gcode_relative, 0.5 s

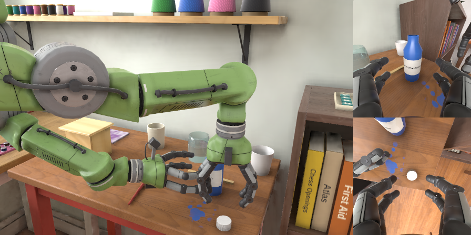R 546 -108 87, 1 0 -100, 86 -51 1, 61, tips 19 -40 147, 18 37 147, -18 37 146, -18 -37 147. L 532 38 73, 99 -6 -14, -6 -100 0, 99, tips 19 57 146, 18 -58 147, -18 -58 147, -18 58 147. Camera 263 -590 463, 30 89 -33, 95 -32 1

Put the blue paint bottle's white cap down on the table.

T1 G91 G1 X0.2 Y0.6 Z42.0 A0.0 B0.0 C0.0 S60.2
T2 G91 G1 X-27.8 Y1.1 Z15.4 A0.0 B0.0 C0.0 S99.4
